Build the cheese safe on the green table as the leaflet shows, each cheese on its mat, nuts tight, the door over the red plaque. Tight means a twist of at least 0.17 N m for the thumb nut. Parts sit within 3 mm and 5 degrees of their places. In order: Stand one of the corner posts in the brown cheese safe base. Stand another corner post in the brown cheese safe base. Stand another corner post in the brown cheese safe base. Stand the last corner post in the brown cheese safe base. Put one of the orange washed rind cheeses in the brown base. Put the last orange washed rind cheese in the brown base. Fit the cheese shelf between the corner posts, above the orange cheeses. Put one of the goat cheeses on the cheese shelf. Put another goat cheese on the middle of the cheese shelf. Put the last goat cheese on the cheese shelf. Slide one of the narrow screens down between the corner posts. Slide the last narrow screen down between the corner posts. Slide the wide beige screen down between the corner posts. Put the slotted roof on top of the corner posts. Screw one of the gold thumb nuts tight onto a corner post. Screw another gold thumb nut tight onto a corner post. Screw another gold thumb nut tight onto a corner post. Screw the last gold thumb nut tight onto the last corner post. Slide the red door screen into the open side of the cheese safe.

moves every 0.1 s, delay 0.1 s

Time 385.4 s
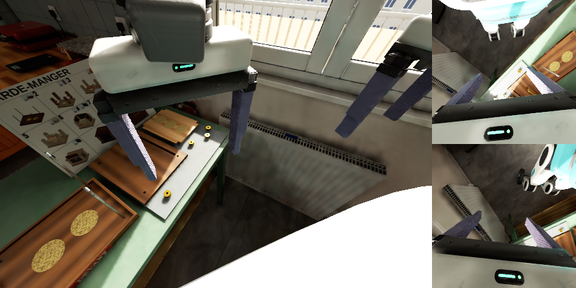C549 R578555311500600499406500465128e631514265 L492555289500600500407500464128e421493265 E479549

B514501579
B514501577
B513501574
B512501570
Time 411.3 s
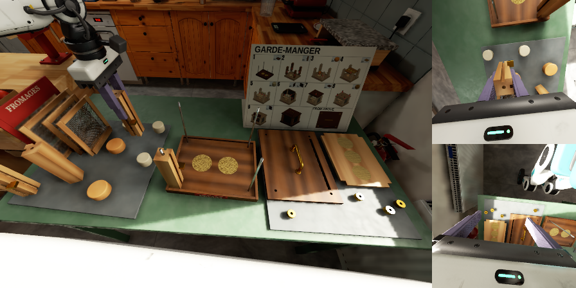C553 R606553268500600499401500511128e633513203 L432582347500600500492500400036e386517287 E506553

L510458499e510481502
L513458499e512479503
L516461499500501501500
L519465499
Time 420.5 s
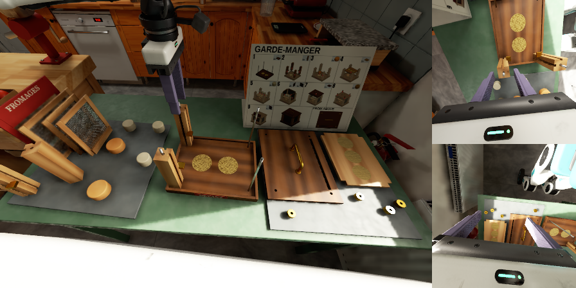C553 R606553268500600499401500511128e633513203 L474571343500600500490500401056e412505300 E506553

L474474490500496500500
L464486486500495500500
L459495484499494500500
L459500484499494500500
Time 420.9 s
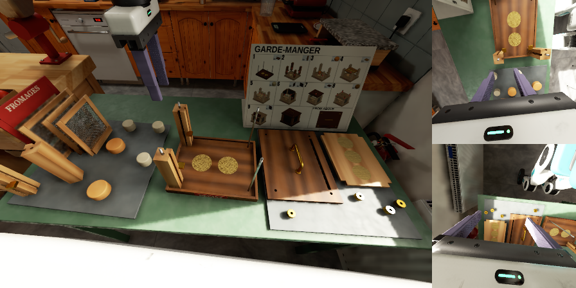C553 R606553268500600499401500511128e633513203 L462561339500600500496500400056e400504292 E506553

L459502484499494501500e468505476
L459502484499494501500e469505475
L459502483500494500500
L459502483500494500500
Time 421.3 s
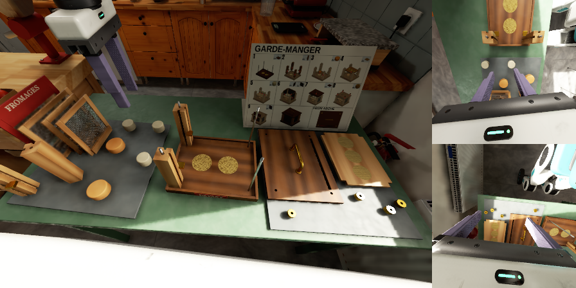C553 R606553268500600499401500511128e633513203 L444562332500600500505500400056e385507281 E506553

L459501484499494501500
L459501485499494501500
L460501484499494500500
L459500483499494500500
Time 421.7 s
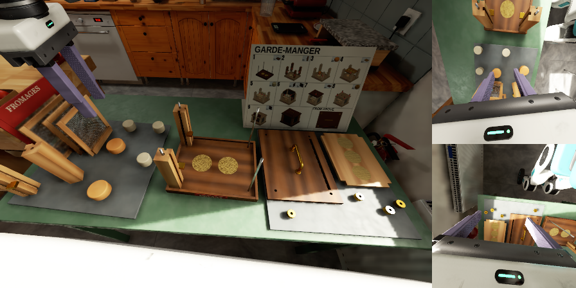C553 R606553268500600499401500511128e633514203 L425563325500600500515500401056e374515269 E506553

L459500482500494501500
L459500482500494501500
L459501483499494501500
L459503485499494501500
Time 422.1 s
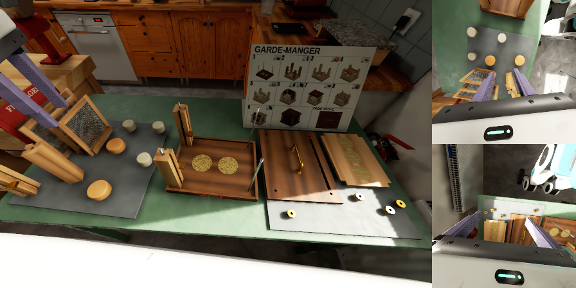C553 R606553268500600499401500511128e633514203 L407563317501600500524500403056e367523257 E506553

L461507486500495501500
L465512487500495501500
L472519490499496500500
L480525493499497500500
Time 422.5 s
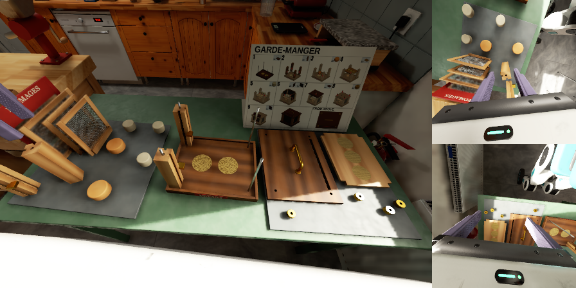C553 R606553268500600499401500511128e633514203 L391567311500600500531500405056e364532247 E506553

L488529496500498501500
L495529498
L498529499
L500529500e500509493
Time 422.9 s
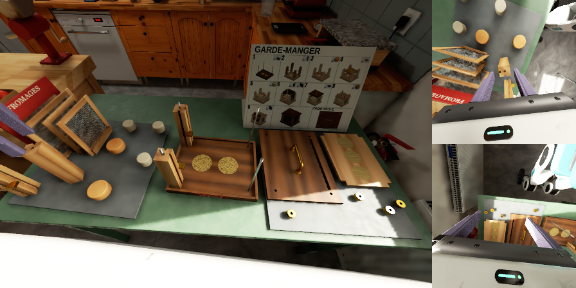C553 R606553268500600499401500511128e633513203 L387580310500600499533499406056e363536242 E506553

L500528500e501509495
L500527500
L501526500
L500524500
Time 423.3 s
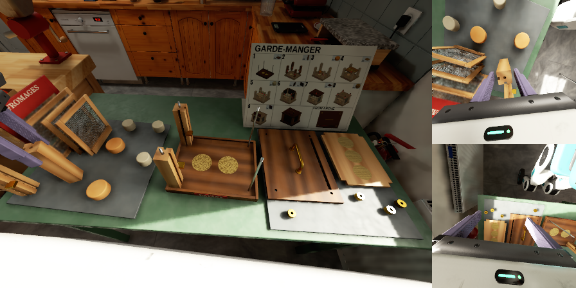C553 R606553268500600499401500511128e632513203 L387591310500600499533499406056e363538240 E506553

L500517500
L499510500
hold
L500501500
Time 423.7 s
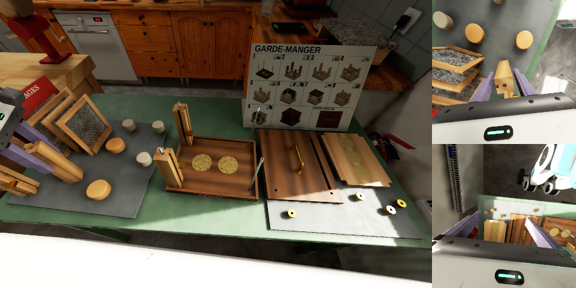C553 R606553268500600499401500511128e632513203 L386598310500600499533499406056e363539239 E506553

L501500500500500500460
L500500500500500500460
L500500500500500500460
L500500500500500500460
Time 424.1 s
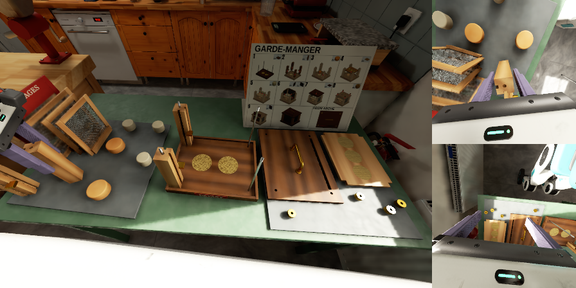C553 R606553268500600499401500511128e632513203 L386598310500600499533499406036e363539239 E506553

L500500500500500500490
L500499501500500500490
L500499501500500500490
L500500500
